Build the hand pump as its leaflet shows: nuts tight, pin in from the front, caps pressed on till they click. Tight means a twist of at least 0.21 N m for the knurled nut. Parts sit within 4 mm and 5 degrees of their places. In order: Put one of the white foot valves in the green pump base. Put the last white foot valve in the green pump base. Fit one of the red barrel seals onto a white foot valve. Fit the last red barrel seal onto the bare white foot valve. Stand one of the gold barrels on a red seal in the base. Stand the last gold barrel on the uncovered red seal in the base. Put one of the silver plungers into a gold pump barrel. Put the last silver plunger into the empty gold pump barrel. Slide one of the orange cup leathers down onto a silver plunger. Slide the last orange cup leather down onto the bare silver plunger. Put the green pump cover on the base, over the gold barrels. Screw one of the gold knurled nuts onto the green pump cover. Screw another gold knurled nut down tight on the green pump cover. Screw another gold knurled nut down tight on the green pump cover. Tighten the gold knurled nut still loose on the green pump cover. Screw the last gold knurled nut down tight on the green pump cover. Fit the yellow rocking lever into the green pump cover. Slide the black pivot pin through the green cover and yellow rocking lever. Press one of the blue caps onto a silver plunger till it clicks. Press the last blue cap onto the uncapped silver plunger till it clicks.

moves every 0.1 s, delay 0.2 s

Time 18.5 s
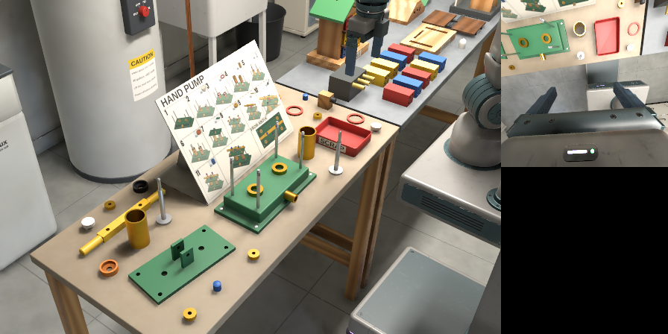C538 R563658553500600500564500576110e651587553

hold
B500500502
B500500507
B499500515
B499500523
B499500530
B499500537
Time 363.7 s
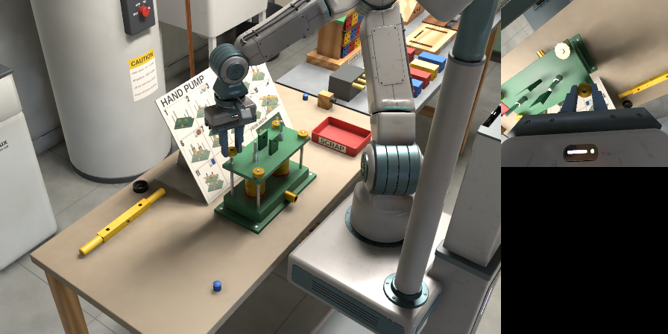C538 R484698517500600500412500453025e562609544

hold
hold
hold
hold
R500500500
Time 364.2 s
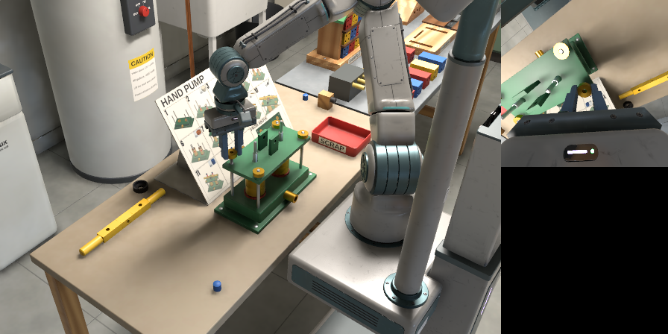C538 R484699517500600500412500453025e562609545

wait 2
R500501500
R500502500
R500503500
hold
R500502499
R500503499
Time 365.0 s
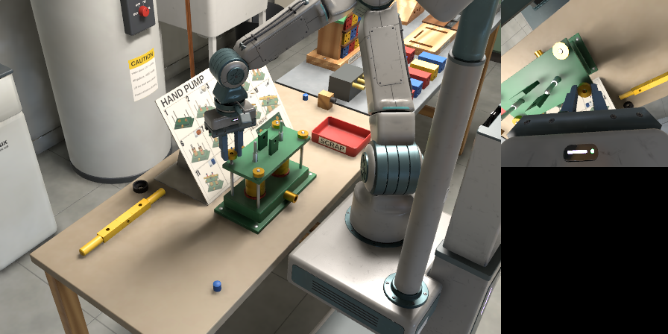C538 R484700517500600500412500453025e561609545

hold
R501502499
hold
hold
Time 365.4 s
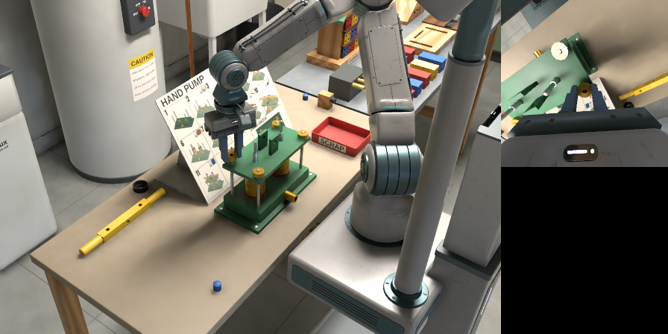C538 R484701517500600500412500453025e561609545

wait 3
R500502499
R500504499
R500505499
R501505499
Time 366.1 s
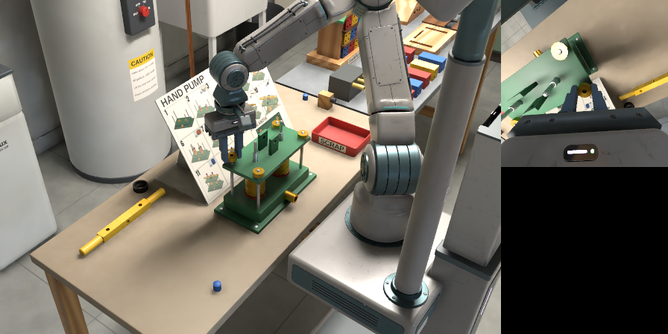C538 R484702517500600500412500453025e560609545

R501504499
R500503499
R501503498
hold
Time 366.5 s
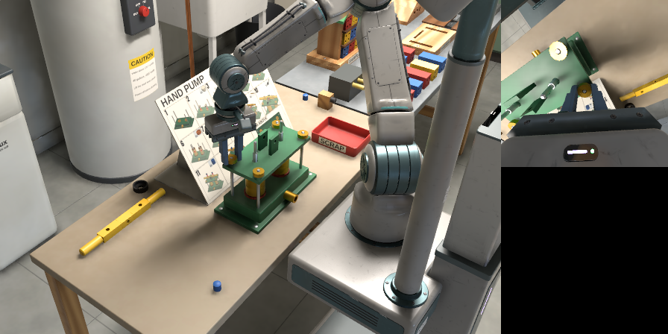C538 R484703517500600500412500453025e560610545

hold
R501503498500521500500
R501503498500543500500
R501503498500555500500
R501503498499556500500
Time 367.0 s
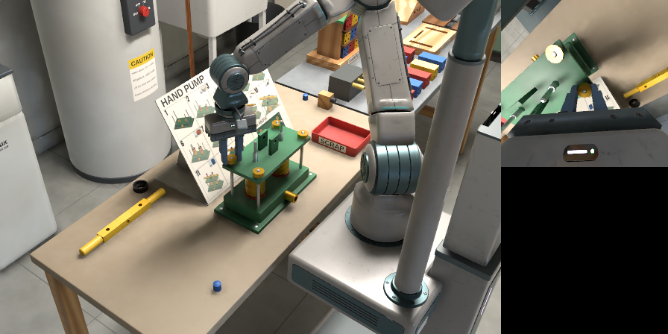C538 R484703517500600500401500490025e560606540

R500503498499556500500
R500503498499556499500
R500503498499556499500e493488471
R501504498500556500500
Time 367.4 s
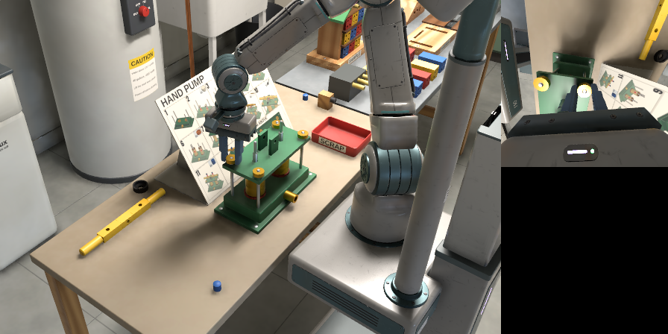C538 R484703517500600500417500556025e558597525

R501504498500556500500
R501504498499556500500
R501504498499556500500e494495484
R500504498499556500500
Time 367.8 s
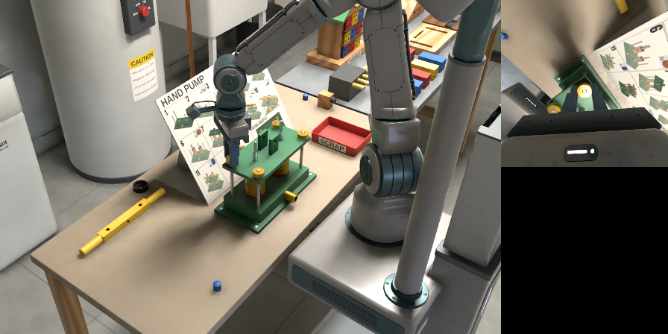C538 R484703517499600500482499598025e556593513

R500504498499556500500
R501504499499556500500
R501504499499556500500
R501503499499556500500
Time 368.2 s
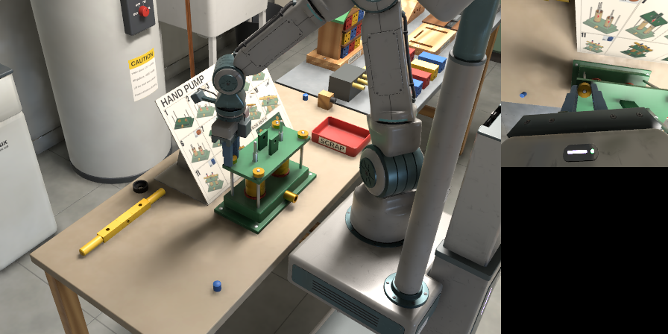C538 R484703517500600501557500582025e554591507

R501503499499556500500
R501503499499556500500
R500503499500556500500
R500503499500556500500e498500498
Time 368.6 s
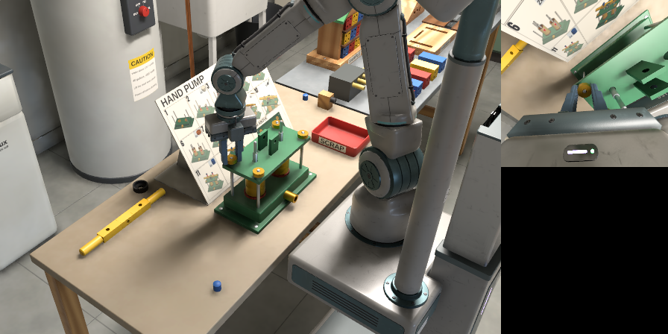C538 R484703517500600501600500507025e552591503

R501503499499556500500
R501503499500552500500
R501503499500534500500
hold
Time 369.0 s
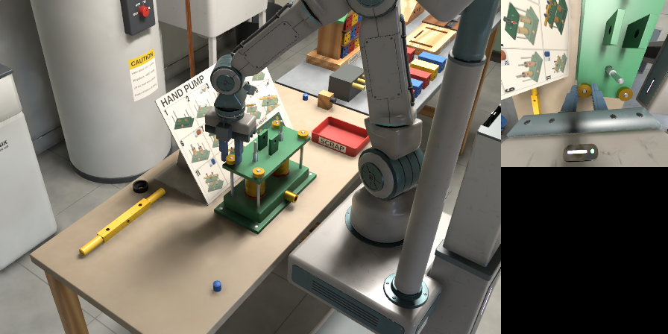C538 R484703517500600501582500443025e552591501

hold
hold
R501503499500501500514
R501503499500501500509
hold
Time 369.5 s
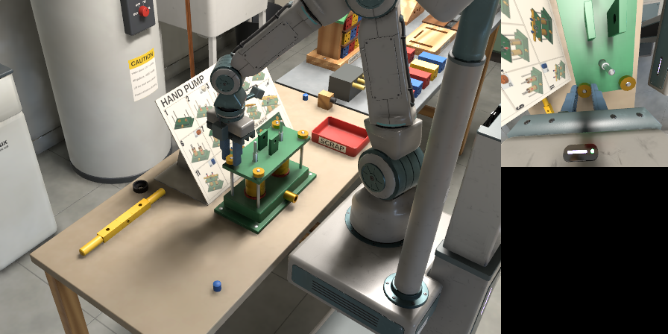C538 R484703517500600501575500434025e552591501

hold
R500500500500488500500
R500500500500467500500
R500500500500452500500
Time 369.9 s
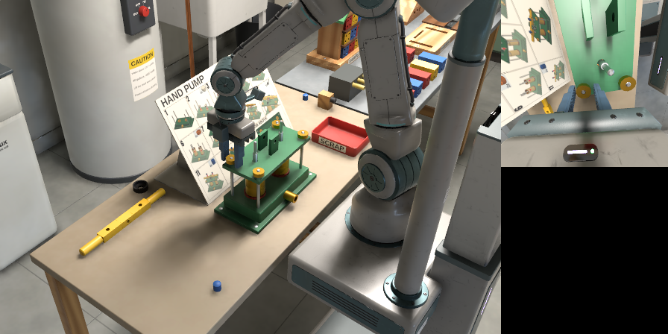C538 R484704517501600501575500434034e551591501

R500499500499446500500
R500500500499445500500e503501509
R500500500500445500500
R500500500500446500500
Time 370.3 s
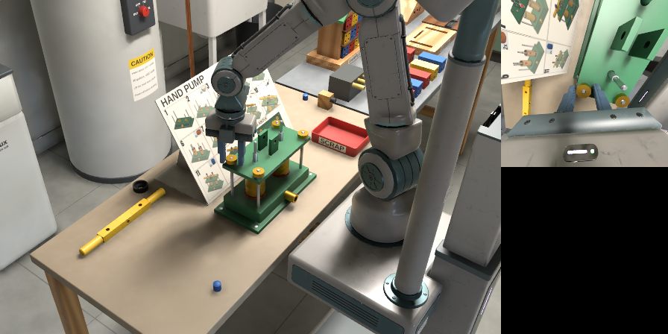C538 R484704517500600500600500506034e552591503

R500500500500446500500
R500500500500445500500e503502512
R500500500500445500500
R500500500500446500500
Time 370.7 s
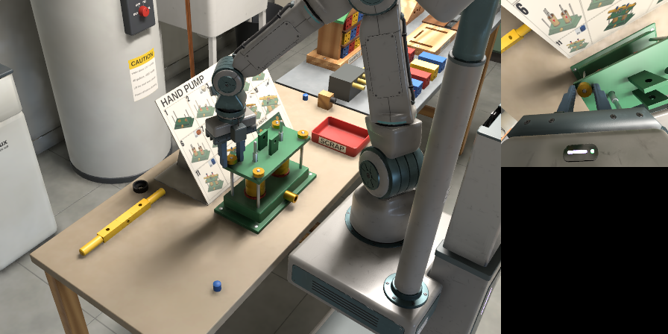C538 R484704517500600500574500568034e554591507

R500501500500446500500
R500500500500445500500
R500500500500445500500e505506521
R500500500500445500500
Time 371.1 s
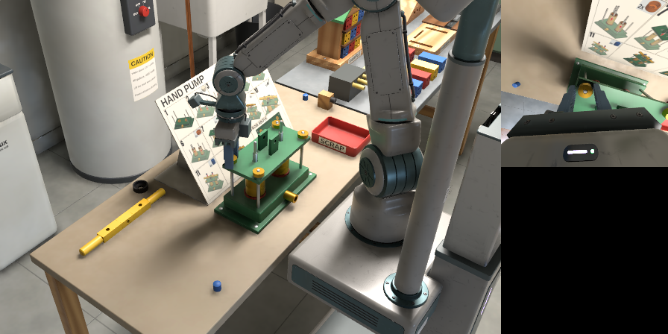C538 R484704517500600500494500600034e555593512

R500500500500446500500
R500500500500446500500e505511528
R500500500500446500500
R500500500500445500500
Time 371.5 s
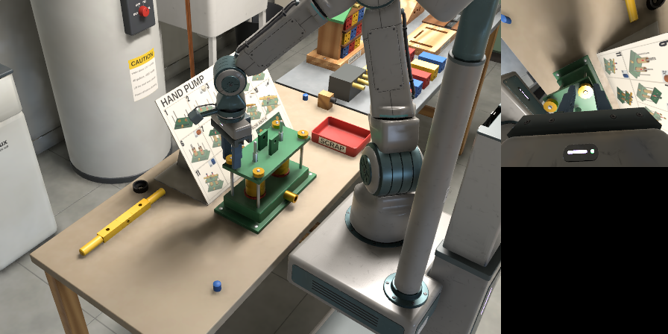C538 R484704517500600500432500573034e557596523

R500500500500446500500
R500500500500446500500e504521535
R500500500500446500500
R500500500500445500500
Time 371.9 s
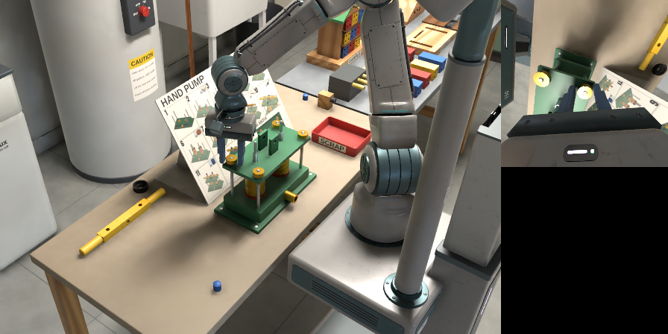C538 R484704516500600500400500494034e559603536

R500500500500446500500
R500500500500457500500
R500500500500478500500
hold
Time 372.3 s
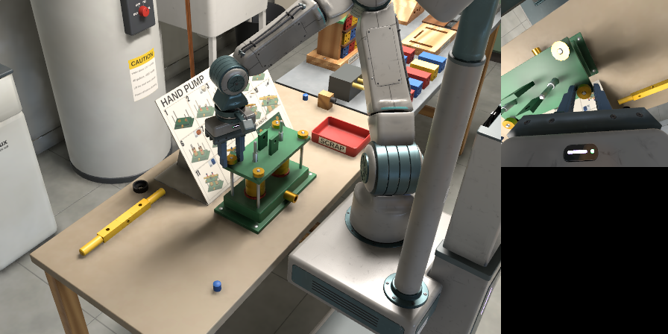C538 R484704517500600500430500429034e559613549

hold
R500500500500501500493
hold
R500500500500500500493
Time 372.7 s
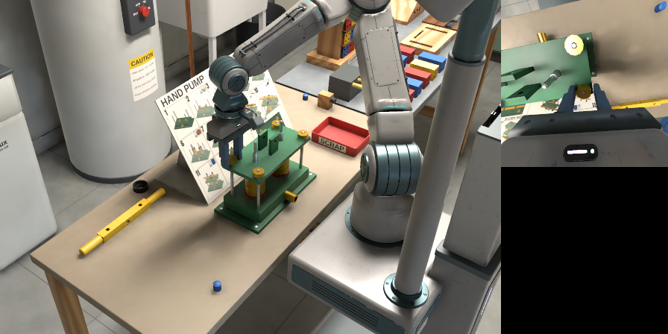C538 R484704517500600500434500425029e559614549

hold
R499500499500500500493
hold
hold
